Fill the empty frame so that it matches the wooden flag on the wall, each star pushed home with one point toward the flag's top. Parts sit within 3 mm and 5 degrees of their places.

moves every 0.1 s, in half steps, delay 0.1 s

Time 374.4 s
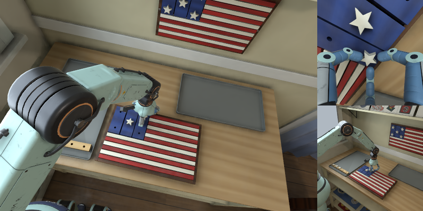C562 R502693337500600500522500597033t500475633i521512633m479512633e463572286

hold
R500502500
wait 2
Rt500506500i496497500m504497500
hold
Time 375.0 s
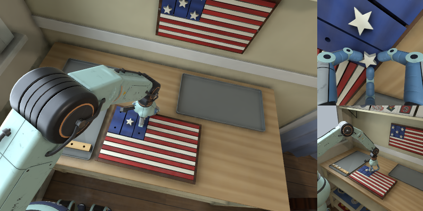C562 R502694337500600500522500597032t500476633i521512633m479512633e463572286

Ri496497500m504497500
Rt500499500i495498500m505497500
Ri495498500m500500499
Ri495498500m500500499
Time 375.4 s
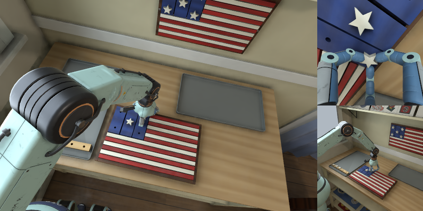C562 R502694337500600500522500597023t500479633i516509633m483510633e463572286

Ri496497500
Rt500501500i500499500
Rt500503499i498498498m503498499
R500500500t500504498i497497497m505497498
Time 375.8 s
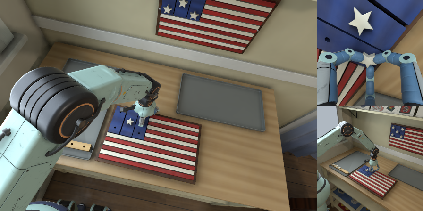C562 R502694337500600500522500597021t500478633i513508633m483510632e463572286

R500498500
R500496500t500505498i496496497
R498496499m501498499
hold
